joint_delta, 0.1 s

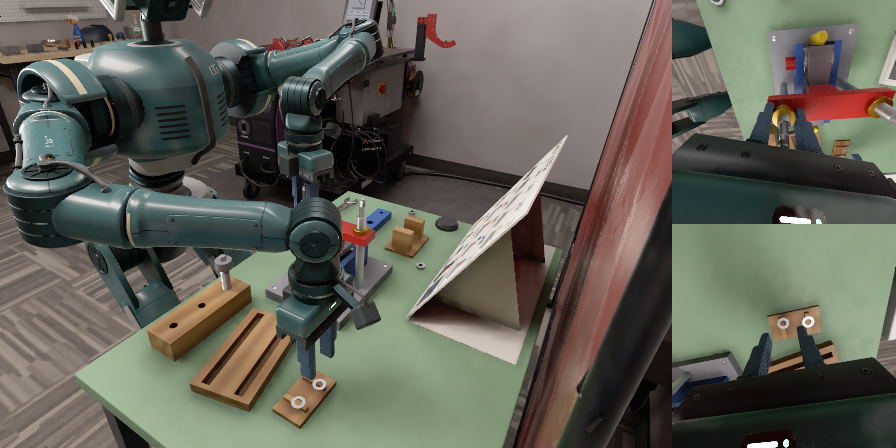R joints 85 32 -90 66 -93 85 -146, 582 -229 71, 0 0 -100, -1 -100 0, 36. L joints 109 16 -104 103 -74 78 -24, 393 4 157, 0 -1 -100, 95 -30 1, 29. Torso joints 354. Base. Camera 827 -572 522, -47 74 -49, 84 54 1

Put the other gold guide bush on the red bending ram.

R500499500500500500501500 L499501498502499502497471 B500500500
